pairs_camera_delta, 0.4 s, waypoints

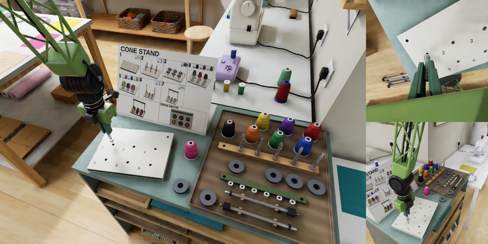R -275 40 798, 6 68 73, 93 22 -28, 8. Camera 683, -6 -68 -73

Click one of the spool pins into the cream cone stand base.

position x=+0 y=+8 z=+7 grip=-8
